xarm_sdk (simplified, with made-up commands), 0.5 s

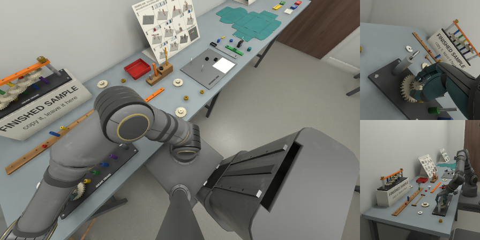R 241 413 44, 1 0 -100, 100 6 1, 23, tips 13 21 104, 20 57 105, 5 56 105. Base. Camera -18 115 551, 31 -32 -90, -72 -69 0
arm.set_servo_cartesian([241.2, 413.0, 43.9, 179.3, 0.2, 93.2])
arm.set_gripper_position(240)
arm.move_thumb(13.1, 21.5, 104.1)
arm.move_index(20.5, 57.2, 105.4)
arm.move_middle(5.2, 56.4, 105.1)
base.move(0.0, 0.0, 0.0)

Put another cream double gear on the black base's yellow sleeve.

arm.set_servo_cartesian([242.7, 412.3, 93.0, 179.2, 0.2, 93.0])
arm.set_gripper_position(397)
arm.move_thumb(13.1, 14.4, 104.1)
arm.move_index(20.5, 64.8, 105.4)
arm.move_middle(5.2, 64.9, 105.1)
base.move(0.0, -0.3, 0.0)
